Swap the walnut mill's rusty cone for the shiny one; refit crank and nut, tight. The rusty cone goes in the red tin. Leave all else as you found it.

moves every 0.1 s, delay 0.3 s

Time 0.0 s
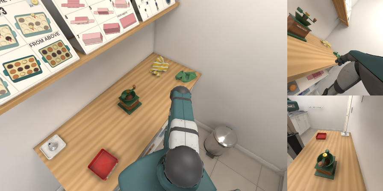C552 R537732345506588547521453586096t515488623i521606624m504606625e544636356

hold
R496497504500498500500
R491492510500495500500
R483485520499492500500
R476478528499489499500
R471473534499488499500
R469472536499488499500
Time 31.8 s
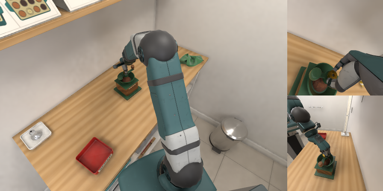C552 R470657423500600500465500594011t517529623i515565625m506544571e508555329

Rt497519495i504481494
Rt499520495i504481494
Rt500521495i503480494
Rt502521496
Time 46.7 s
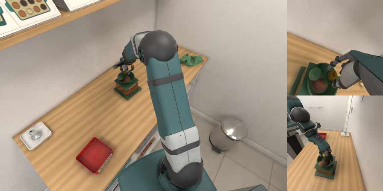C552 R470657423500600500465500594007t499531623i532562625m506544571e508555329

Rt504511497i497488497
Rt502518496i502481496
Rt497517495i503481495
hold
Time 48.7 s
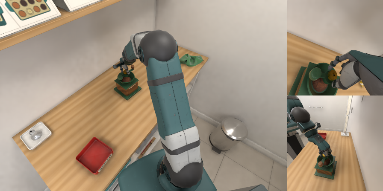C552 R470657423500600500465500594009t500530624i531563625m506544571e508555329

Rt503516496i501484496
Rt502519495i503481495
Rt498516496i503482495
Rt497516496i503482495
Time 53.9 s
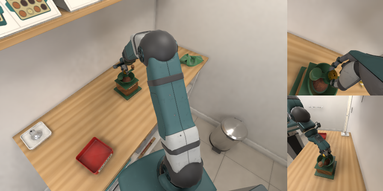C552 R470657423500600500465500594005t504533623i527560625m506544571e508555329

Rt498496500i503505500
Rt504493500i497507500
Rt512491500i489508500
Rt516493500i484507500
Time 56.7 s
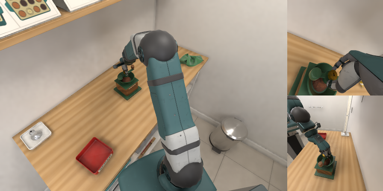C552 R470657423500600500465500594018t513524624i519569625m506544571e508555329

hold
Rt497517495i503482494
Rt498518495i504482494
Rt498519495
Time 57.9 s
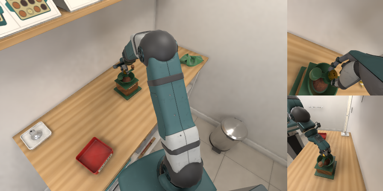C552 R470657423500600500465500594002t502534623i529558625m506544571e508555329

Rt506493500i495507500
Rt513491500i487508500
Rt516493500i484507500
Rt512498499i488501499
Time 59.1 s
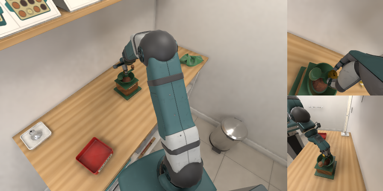C552 R470657423500600500465500594011t515529623i516565625m506544571e508555329

Rt499520496i502481494
Rt501521496i500481494
Rt503521496i498481494
hold
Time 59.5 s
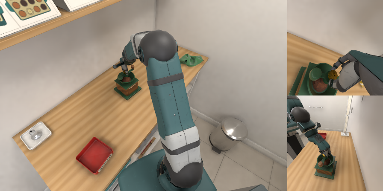C552 R470657423500600500465500594009t508530623i523563625m506544571e508555329

Rt496501500i504499500
Rt495498500i505502500
Rt497497500i504504500
Rt502495500i498506500
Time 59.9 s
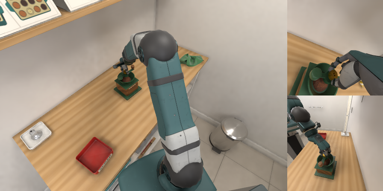C552 R470657423500600500465500594002t502534623i529558625m506544571e508555329

Rt510492500i490508500
Rt516492500i485507500
Rt515496500i486504500
Rt509503499i492496499
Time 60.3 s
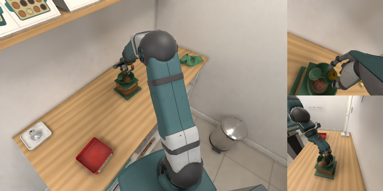C552 R470657423500600500465500594009t500530623i530564625m506544571e508555329

Rt504513497i499487497
Rt501519495i502481495
Rt497517495i503481495
hold
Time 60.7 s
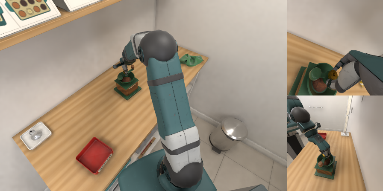C552 R470657423500600500465500594014t517526623i515567625m506544571e508555329

Rt497517495i504482494
Rt498518495i505481494
Rt498519495
Rt499520495i503481493
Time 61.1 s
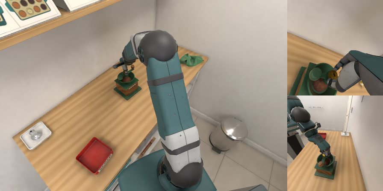C552 R470657423500600500465500594011t514528623i516565625m506544571e508555329

Rt501521496i501481494
Rt502521496i499481494
Rt505520496i497482494
Rt497502500i503498500
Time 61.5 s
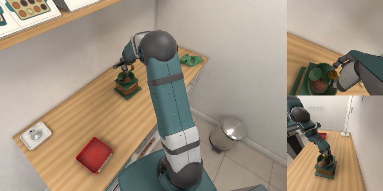C552 R470657423500600500465500594008t507531623i524562625m506544571e508555329

Rt495499500i504501500
Rt496498500i504503500
Rt500496500i500505500
Rt507493500i493508500
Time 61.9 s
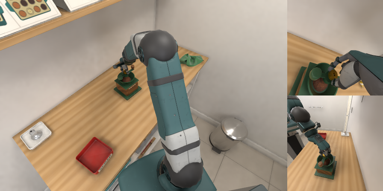C552 R470657423500600500465500594003t501533623i530559625m506544571e508555329

Rt514492500i486508500
Rt516494500i485506500
Rt511499499i490499499
Rt506509498i497490498
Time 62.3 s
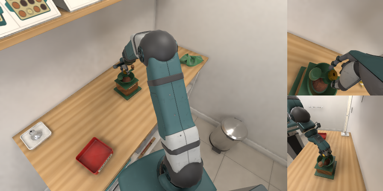C552 R470657423500600500465500594012t503528623i528566625m506544571e508555329

Rt502517496i501482496
Rt501518495i502481495
Rt497516496i503482495
Rt497517495
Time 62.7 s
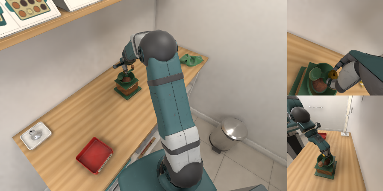C552 R470657423500600500465500594012t517528623i516566624m506544571e508555329

Rt497517495i504482494
Rt498519495i504481494
Rt498520495i504481494
Rt500521496i503480494
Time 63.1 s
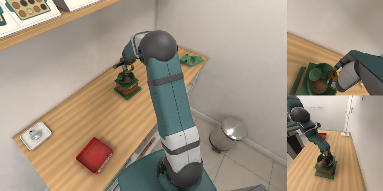C552 R470657423500600500465500594011t514529623i517565625m506544571e508555329

Rt502521496
Ri497482494
Rt506519496i495483494
Rt497500500i504500500
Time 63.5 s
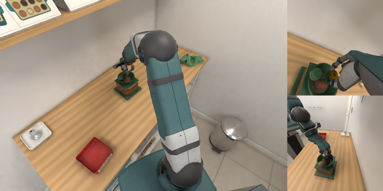C552 R470657423500600500465500594005t505532623i526561625m506544571e508555329

Rt496498500i506503500
Rt498496500i503505500
Rt504493500i497507500
Rt512491500i489508500
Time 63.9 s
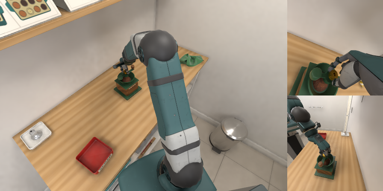C552 R470657423500600500465500594002t500534623i530558625m506544571e508555329

Rt516492500i484507500
Rt514497500i487503500
Rt508505499i494494499
Rt503515497i500485497
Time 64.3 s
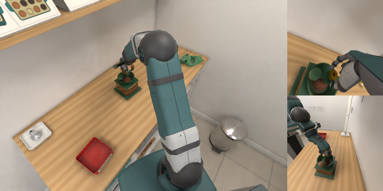C552 R470657423500600500465500594014t507526623i525567625m506544571e508555329

Rt501519495i502481495
Rt497517496i503482495
hold
Rt497516495
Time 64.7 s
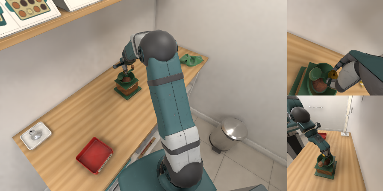C552 R470657423500600500465500594012t517528623i516565625m506544571e508555329

hold
Rt500517495i502482494
Rt500517495
hold
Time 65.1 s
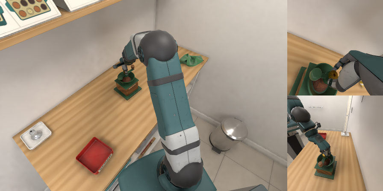C552 R470657423500600500465500594011t513529623i518565625m506544571e508555329

Rt501518495i501482494
hold
Rt500499500i501501500
Rt501495500i501505500
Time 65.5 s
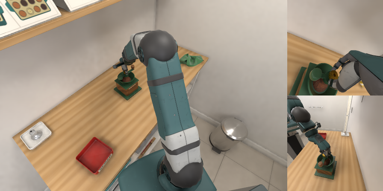C552 R470657423500600500465500594010t510529623i520564625m506544571e508555329

Rt501495500
Rt502496500i499504500
Rt504497500i496502500
Rt506498500i494501500
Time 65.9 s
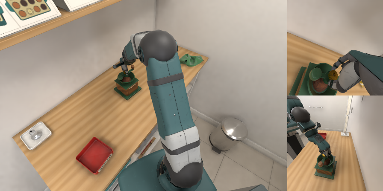C552 R470657423500600500465500594014t510526623i522567625m506544571e508555329

Rt506499500i494501500
Rt504504499i497496499
Rt502513498i500488498
Rt501519496i502481495
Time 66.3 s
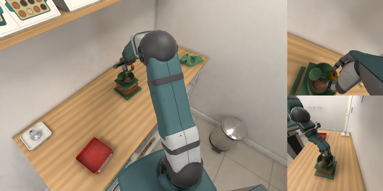C552 R470657423500600500465500594019t515523623i517570625m506544571e508555329

Rt497517496i503481495
hold
hold
hold
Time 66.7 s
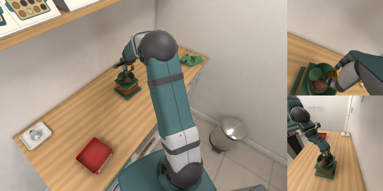C552 R470657423500600500465500594011t517528623i515565625m506544571e508555329

hold
hold
Rt500516495
hold
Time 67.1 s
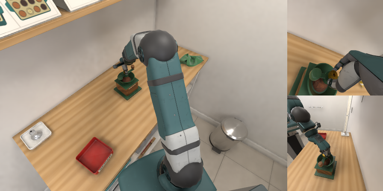C552 R470657423500600500465500594011t514528623i516565625m506544571e508555329

hold
Rt504516496i502483495
Rt504509498i501490497
Rt503499500i500501499
Rt502495500i500505500
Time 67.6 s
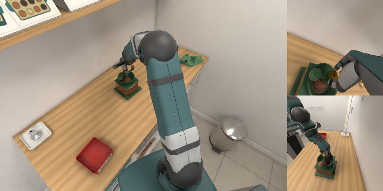C552 R470657423500600500465500594011t513529623i516565625m506544571e508555329

hold
Rt500497500
hold
hold
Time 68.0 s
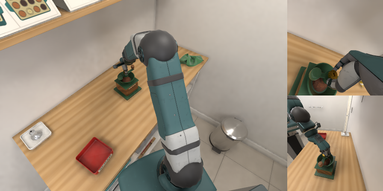C552 R470657423500600500465500594014t516526623i516567625m506544571e508555329

hold
Rt499500501m500500502
Rm500499503
Rt499500501i499498500m500500503
Rt499503501i499496500m500500502
Rt500504500i500495500
Rt500505500i500495500
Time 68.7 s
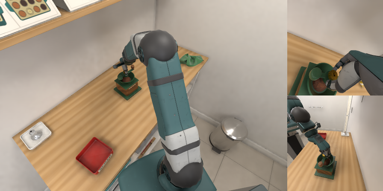C552 R470657423500600500465500594018t516523624i516570625m506543573e508555329

Rt500505500i500499500
Rt500501500i500498500
Rt500505498i501493498m500500499
Rt501510497i502487496m500500497
Rt501512497i502486496
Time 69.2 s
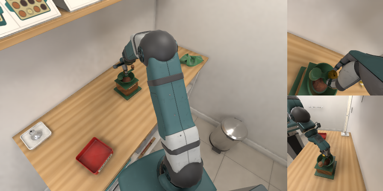C552 R470657423500600500465500594013t515527625i515567626m506543574e508555329

R500498500t501512497m500500497
R501496500m500500497
R501495500m500500497
R500494500m500500497
R500494500
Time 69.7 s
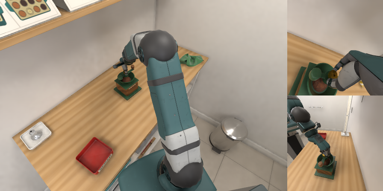C552 R470657423500600500465500594011t515528624i515565625m506544571e508555329

R500494500m500500497
R500496500
Rm500500497
R500499500
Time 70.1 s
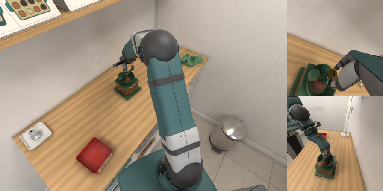C552 R470655423500600500465500594011t515528624i515565625m507544567e509554328

hold
Rm500501498
R499493498
R498485494
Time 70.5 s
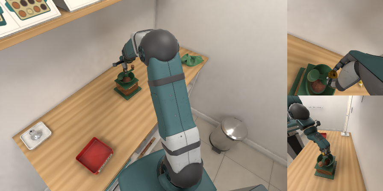C552 R470654423500600500465500594012t515528624i515565625m507544564e509554328

R492485480500498500500
R485492464500495500500
R480501453500493500500
R478507450500492500500
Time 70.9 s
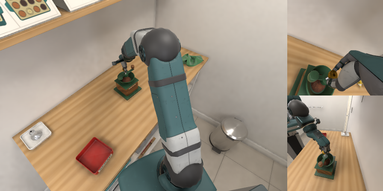C552 R469651421500600500465500594012t515528624i515565625m507545562e509552326

R478517451500492500500
R479525454499492500500
R481535459499493500500
R483541465499494500500
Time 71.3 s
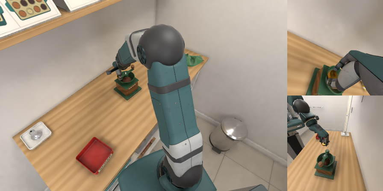C552 R462651403500600501456499590012t515528624i515565625m507545562e509546317

R487547473500495500500
R491551483500497500500
R495555491
R498555497
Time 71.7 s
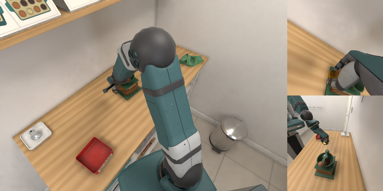C552 R455666387500600500447500585012t515528624i515565625m507545562e504546315

R499547499500500500500
R500536499
R500525499
R500518500t501511497i502489497
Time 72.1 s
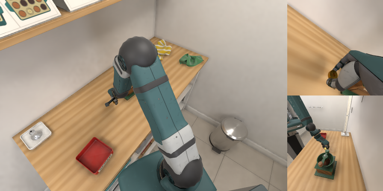C552 R453688384500600500446500584012t515528624i515565625m507545562e496557325

R500510500t500505499i501495499
Rt500499500i500501500
Rt500498500i500503500
R500500500t500496500i500505500
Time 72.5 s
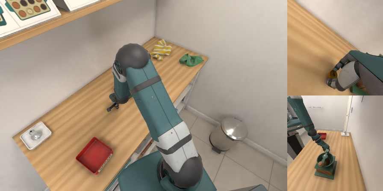C552 R453698384500600500446500584012t515528624i515565625m507545562e492565331

Rt500489500i500512500m500499504
Rt500487500i500513500m500498507
Rt500489500i500512500m500499509
Rt500497500i500505500
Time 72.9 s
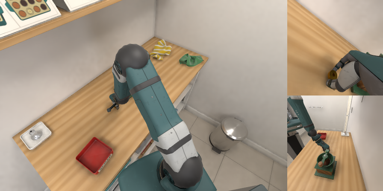C552 R453698384500600500446500584017t515524624i515568625m507545562e491566331

R500493500t500502500i500499500m500501504
R501483500i500497500m500500503
R501469500503500502500i500497500
R501458499506500504500
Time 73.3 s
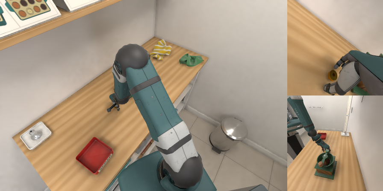C552 R453698384500600500446500584034t515513624i515581625m507543572e491566331

R501452499510500506500
R502452499513500508500t500499500i500501500
R504455502515501509500
R506457508515502510500t500497500i500503500
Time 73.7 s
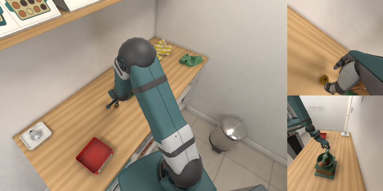C552 R453687384497600504446495584030t515516624i515578625m507543574e495558326

R509459517513504509500t500497500
R512461526510505506500i500502500
R515465535503506501500t500497500i500503500
R516470541494507496500i500502500
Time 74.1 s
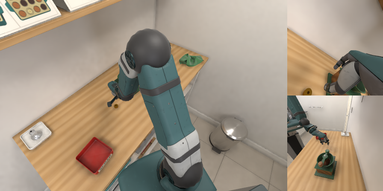C552 R454666387484595526450469581032t515514624i515580625m507543574e502548317

R517478542487507494500t500497500i500503500
R516484542484507493500
R517491542484506492500
R518495543485506493500
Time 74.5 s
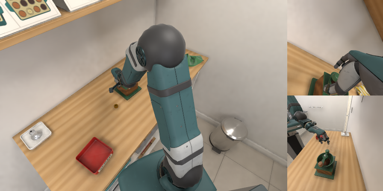C552 R460652401486595527457470585037t515511624i515582625m507543574e508544313

R517499537488505495500
R513499529492504496500
R509499518496502498500
hold
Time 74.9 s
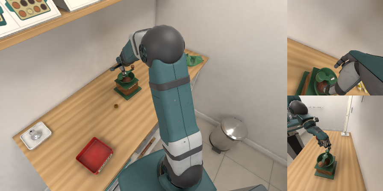C552 R466649415496600508462491592039t515510624i515584625m507543574e510547320

hold
R501500500500500500500
hold
hold
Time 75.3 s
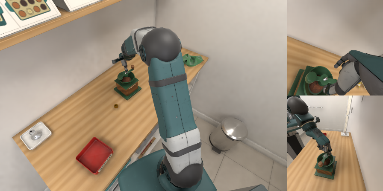C552 R470649423500600500465500594039t515510624i515584625m507543574e509552326

hold
Rt500499501i500502501m499500502
Rt500493501i502508501m499502516
Rt500486500i505512501m498516536
Rt500482499i506517499m499548546
Rt500485498i506513498m501558532
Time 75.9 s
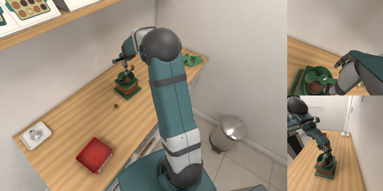C552 R470649423500600500466500594040t515509624i515585625m506543575e509552326

Ri504508498m502540512
Rm502522500
hold
Rm500505500
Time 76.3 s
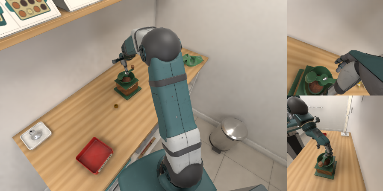C552 R470649423500600500466500594088t515491624i522603625m505585625e509552326

hold
hold
R500509500t500506502i500496501m500496500
R500518500t500517502i500487501m500488500
